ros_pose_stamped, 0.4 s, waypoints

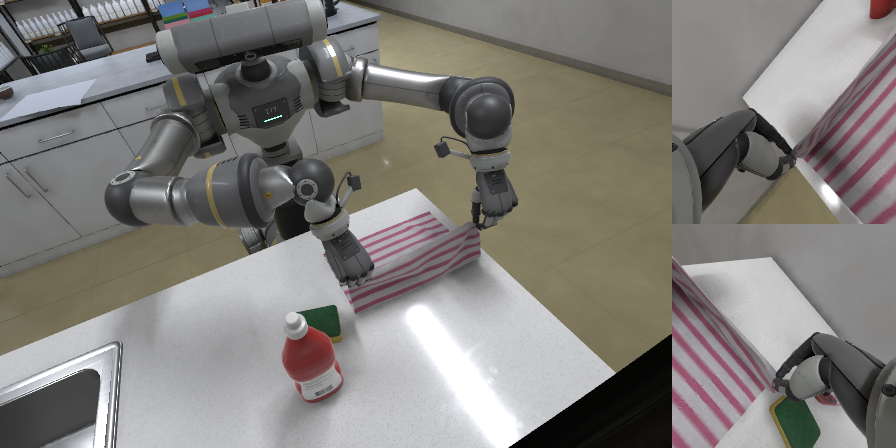R 667 1 1015, -20 0 -98, 96 19 -20, 0, tips 13 33 103, 14 45 104, 6 38 53, -8 36 47, -18 36 43. L 667 266 1014, -21 0 -98, -96 19 20, 0, tips 13 -32 103, 14 -45 103, 6 -38 53, -8 -36 47, -18 -35 43. Camera 1022 -116 1502, -70 19 -68, 39 91 -15
right_pose: {position: {x: 0.6667, y: 0.0007, z: 1.0150}, orientation: {x: -0.633, y: -0.768, z: 0.065, w: 0.080}}
right_gripper: {position: 0.0000}
right_thumb: {thumb_x: 0.0125, thumb_y: 0.0330, thumb_z: 0.1033}
right_index: {index_x: 0.0139, index_y: 0.0452, index_z: 0.1038}
right_middle: {middle_x: 0.0057, middle_y: 0.0381, middle_z: 0.0527}
right_ring: {ring_x: -0.0083, ring_y: 0.0359, ring_z: 0.0474}
right_little: {little_x: -0.0184, little_y: 0.0355, little_z: 0.0431}
left_pose: {position: {x: 0.6669, y: 0.2659, z: 1.0145}, orientation: {x: 0.631, y: -0.768, z: -0.068, w: 0.080}}
left_gripper: {position: 0.0000}
left_thumb: {thumb_x: 0.0129, thumb_y: -0.0322, thumb_z: 0.1026}
left_index: {index_x: 0.0140, index_y: -0.0452, index_z: 0.1030}
left_middle: {middle_x: 0.0057, middle_y: -0.0375, middle_z: 0.0529}
left_ring: {ring_x: -0.0082, ring_y: -0.0362, ring_z: 0.0468}
left_little: {little_x: -0.0183, little_y: -0.0347, little_z: 0.0428}

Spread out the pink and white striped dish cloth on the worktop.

right_pose: {position: {x: 0.7285, y: 0.0013, z: 0.9549}, orientation: {x: -0.637, y: -0.760, z: 0.081, w: 0.100}}
right_thumb: {thumb_x: 0.0133, thumb_y: 0.0414, thumb_z: 0.1004}
right_index: {index_x: 0.0149, index_y: 0.0380, index_z: 0.1009}
right_middle: {middle_x: 0.0057, middle_y: 0.0381, middle_z: 0.0526}
right_ring: {ring_x: -0.0084, ring_y: 0.0360, ring_z: 0.0473}
right_little: {little_x: -0.0182, little_y: 0.0356, little_z: 0.0430}
left_pose: {position: {x: 0.7293, y: 0.2657, z: 0.9546}, orientation: {x: 0.638, y: -0.758, z: -0.086, w: 0.098}}
left_thumb: {thumb_x: 0.0141, thumb_y: -0.0378, thumb_z: 0.1006}
left_index: {index_x: 0.0148, index_y: -0.0408, index_z: 0.1014}
left_middle: {middle_x: 0.0057, middle_y: -0.0375, middle_z: 0.0528}
left_ring: {ring_x: -0.0083, ring_y: -0.0363, ring_z: 0.0466}
left_little: {little_x: -0.0180, little_y: -0.0348, little_z: 0.0429}
